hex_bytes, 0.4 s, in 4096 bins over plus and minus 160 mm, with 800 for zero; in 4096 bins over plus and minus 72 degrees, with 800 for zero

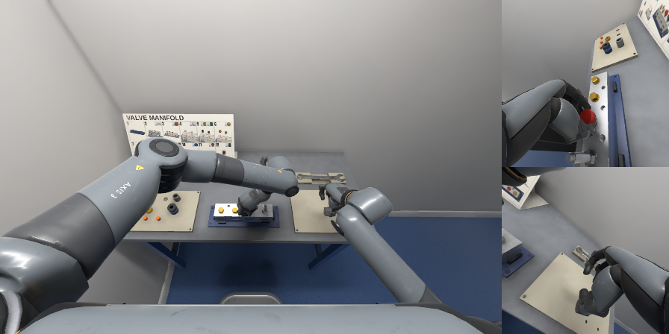R 270 604 308, 0 100 -1, -1 1 100, 16, tips 17 24 107, 26 69 109, 6 44 75, -13 40 66. L -6 664 325, 0 100 0, 87 0 49, 26, tips 17 -25 123, 25 -68 125, 6 -68 124, -14 -42 56. Base. Head 0 52. Camera 752, 0 78 62, 100 0 0

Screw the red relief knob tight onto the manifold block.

800800800800800800D5080080080080080080080080080080080080080B8067E5800800787A1980187580F8027A380E8007B080F800800800800800800800800
